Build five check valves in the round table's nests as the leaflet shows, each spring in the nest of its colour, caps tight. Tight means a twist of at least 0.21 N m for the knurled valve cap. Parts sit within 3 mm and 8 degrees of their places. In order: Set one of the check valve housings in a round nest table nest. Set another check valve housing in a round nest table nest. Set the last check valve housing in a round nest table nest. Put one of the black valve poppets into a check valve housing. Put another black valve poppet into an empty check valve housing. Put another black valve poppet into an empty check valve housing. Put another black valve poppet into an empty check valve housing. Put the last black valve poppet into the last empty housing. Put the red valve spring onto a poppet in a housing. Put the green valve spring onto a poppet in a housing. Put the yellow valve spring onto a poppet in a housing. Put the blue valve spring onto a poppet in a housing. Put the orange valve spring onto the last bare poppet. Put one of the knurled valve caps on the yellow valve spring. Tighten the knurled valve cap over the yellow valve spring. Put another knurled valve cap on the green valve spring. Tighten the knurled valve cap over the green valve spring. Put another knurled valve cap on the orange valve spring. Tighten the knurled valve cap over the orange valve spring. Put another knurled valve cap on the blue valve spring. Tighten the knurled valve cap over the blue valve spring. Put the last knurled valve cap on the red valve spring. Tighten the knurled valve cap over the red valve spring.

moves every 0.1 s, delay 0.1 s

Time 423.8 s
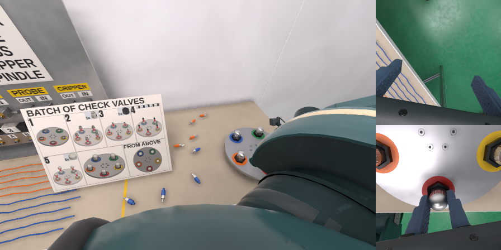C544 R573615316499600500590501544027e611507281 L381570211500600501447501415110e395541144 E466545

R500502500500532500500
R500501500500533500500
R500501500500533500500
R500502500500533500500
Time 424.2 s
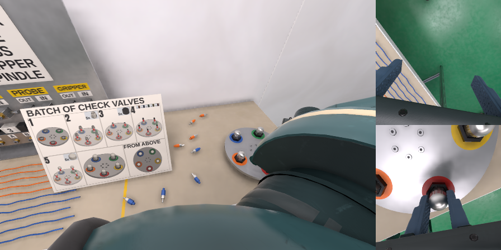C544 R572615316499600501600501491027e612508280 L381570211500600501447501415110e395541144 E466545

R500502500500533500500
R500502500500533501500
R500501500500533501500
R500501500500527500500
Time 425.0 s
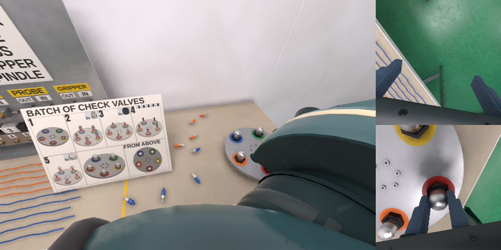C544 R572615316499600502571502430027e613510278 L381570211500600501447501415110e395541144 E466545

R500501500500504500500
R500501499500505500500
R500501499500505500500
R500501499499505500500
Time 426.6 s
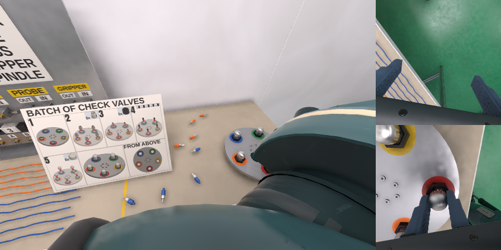C544 R572615316500600502548502413027e613511278 L381570211500600501447501415110e395541144 E466545

R500501500500506500500
R500501500500506500500
R500501500500505500500
R500501500500505500500
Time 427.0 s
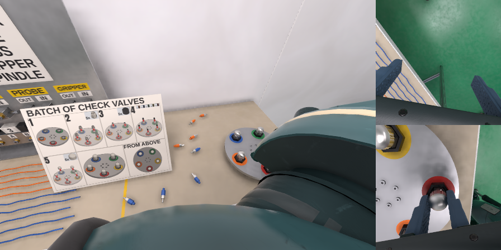C544 R572616316500600502540502408027e613511277 L381570211500600501447501415110e395541144 E466545

R500501500500506501500
R500501500500506501500
R500501500500505500500
R500501500500504500500
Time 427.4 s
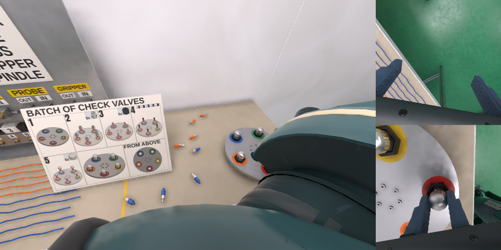C544 R572616316499600502534502406027e614512277 L381570211500600501447501415110e395541144 E466545

R500501500500503500500
R500501500500503500500
hold
R500501500500502500500e502503498
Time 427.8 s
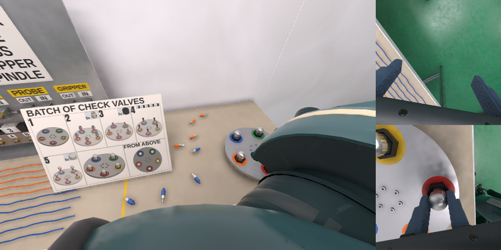C544 R572616316500600502529502404027e614512277 L381570211500600501447501415110e395541144 E466545

R500501500500502500500
R500501500500502500500
R500501500500503500500
hold
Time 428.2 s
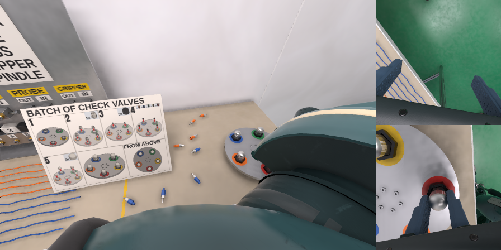C544 R572616316500600502527502404027e614513277 L381570211500600501447501415110e395541144 E466545

R500501500499502500500
R500501500499503500500
R500501500500503500500
R500501499500504500500
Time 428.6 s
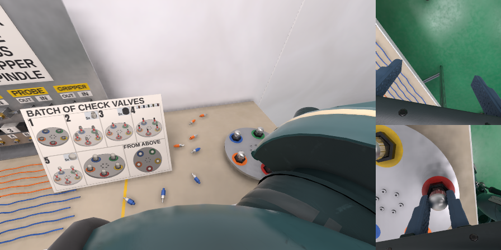C544 R572616316500600502524502403027e614513277 L381570211500600501447501415110e395541144 E466545

R500501499500505500500
R500501500500504500500
R500501500500503500500
R500501500500503500500
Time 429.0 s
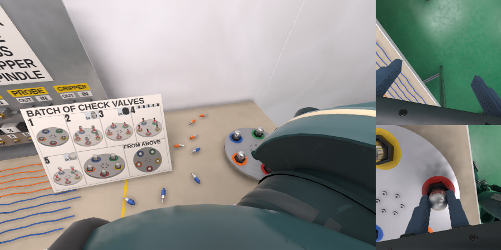C544 R572616316500600502520502402027e614513277 L381570211500600501447501415110e395541144 E466545

R500501500500503500500
R500500500500499500500
hold
hold
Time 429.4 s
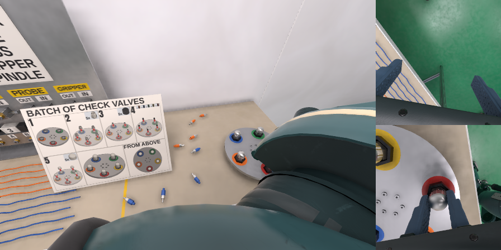C544 R572616316500600502519502402027e614513277 L381570211500600501447501415110e395541144 E466545

hold
hold
R500500500500500500515
hold
hold
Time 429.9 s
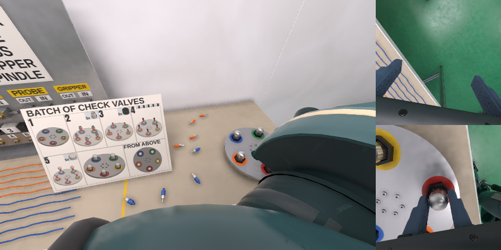C544 R572616316500600502519502402035e614513277 L381570211500600501447501415110e395541144 E466545

hold
hold
hold
R500496500
R501491500
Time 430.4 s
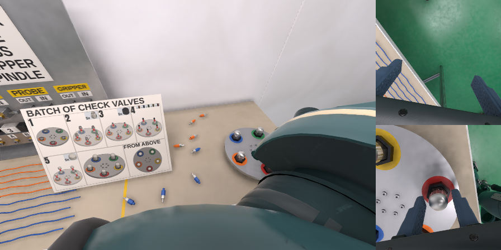C544 R572616316500600502519502402042e614513277 L381570211500600501447501415110e395541144 E466545

R501485501
R501482502500500500540
R503480503500500500540
R505478506500500500540
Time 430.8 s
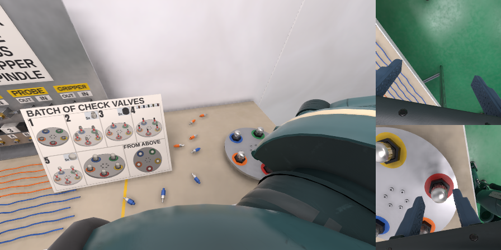C544 R573609316500600502519502402050e613510272 L381570211500600501447501415110e395541144 E466545

R508478511500500500540
R512479516500500500540
R515478520499500500538
R516476522e501503496
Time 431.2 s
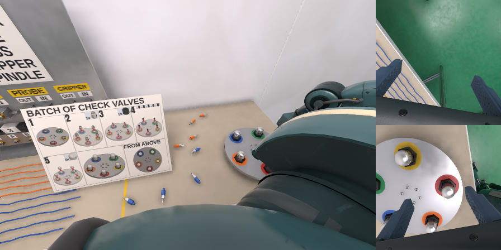C544 R577599322500600502519502402086e613507267 L381570211500600501447501415110e395541144 E466545

R516476523e502504498
R516476522
R517476523
R517477523
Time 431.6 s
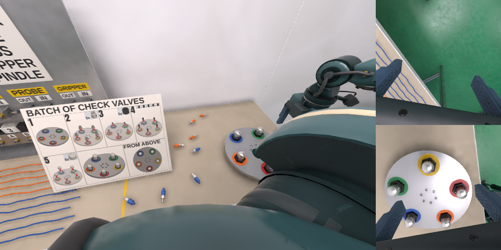C544 R583589330500600501519501402110e613508267 L381569211500600501447501415110e395541144 E466545

R516476523
R515477521
R513481517
R510486513501500500500
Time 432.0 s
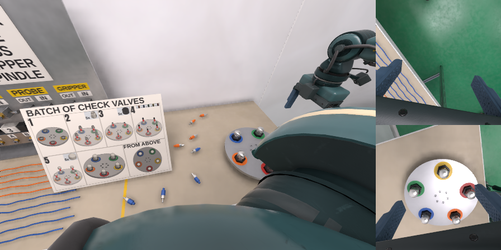C544 R591578341500600501519501402110e613508271 L381569211500600501447501415110e395541144 E466545

R505493506
hold
R500500500
hold
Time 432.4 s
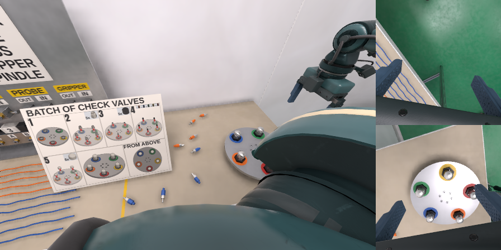C544 R593575343500600502519502402110e613508272 L381569211500600501447501415110e395541144 E466545

hold
hold
hold
hold
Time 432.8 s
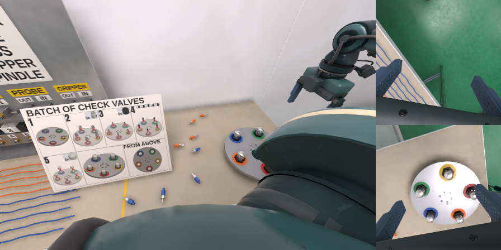C544 R593575343500600502519502402110e613508272 L381569211500600501447501415110e395541144 E466545

hold
hold
hold
hold
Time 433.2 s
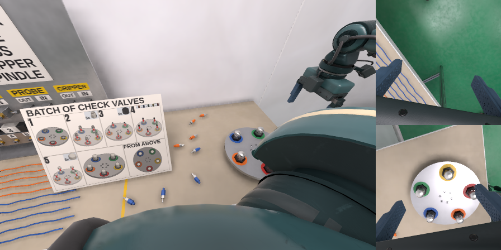C544 R593575343500600502519502402110e613508272 L381569211500600501447501415110e395541144 E466545

done
